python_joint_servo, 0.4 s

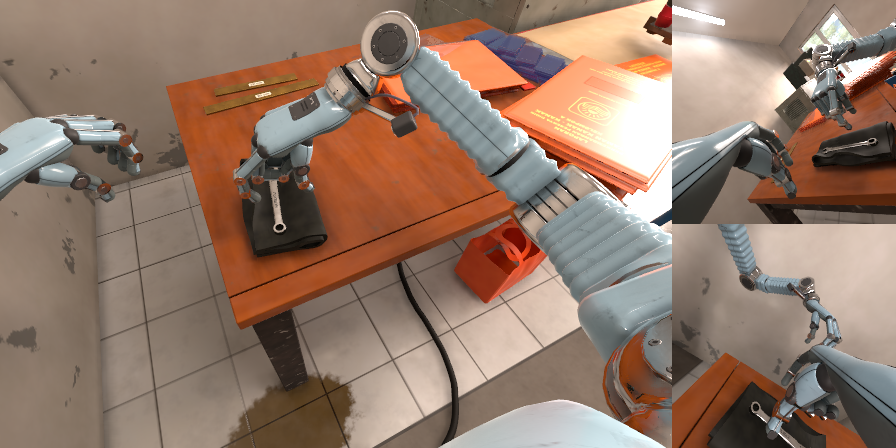R joints 45 48 -11 102 92 -83 -42, 528 -110 105, 1 0 -100, 16 99 0, 35, tips 16 48 128, 16 130 127, 7 69 82, -9 63 72, -20 60 63. L joints 38 46 -5 106 83 -58 -27, 600 101 151, 19 -28 -94, -54 77 -34, 29, tips 16 -66 127, 25 -112 128, 6 -112 127, -11 -113 122, -27 -115 106. Torso joints 247. Camera 168 -32 477, 56 -26 -79, -43 -90 0
right.servo_j([0.788, 0.838, -0.198, 1.772, 1.608, -1.445, -0.738])
right.gripper.move(0.035)
right.move_thumb(0.016, 0.048, 0.128)
right.move_index(0.016, 0.130, 0.127)
right.move_middle(0.007, 0.069, 0.082)
right.move_ring(-0.009, 0.063, 0.072)
right.move_little(-0.020, 0.060, 0.063)
left.servo_j([0.660, 0.795, -0.092, 1.851, 1.447, -1.006, -0.469])
left.gripper.move(0.029)
left.move_thumb(0.016, -0.066, 0.127)
left.move_index(0.025, -0.112, 0.128)
left.move_middle(0.006, -0.112, 0.127)
left.move_ring(-0.011, -0.113, 0.122)
left.move_little(-0.027, -0.115, 0.106)
torso.move(0.247)

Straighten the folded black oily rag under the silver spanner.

right.servo_j([0.697, 0.957, -0.060, 1.861, 1.587, -1.394, -0.544])
right.move_ring(-0.010, 0.062, 0.071)
right.move_little(-0.020, 0.060, 0.062)
left.move_thumb(0.017, -0.066, 0.127)
left.move_index(0.025, -0.113, 0.128)
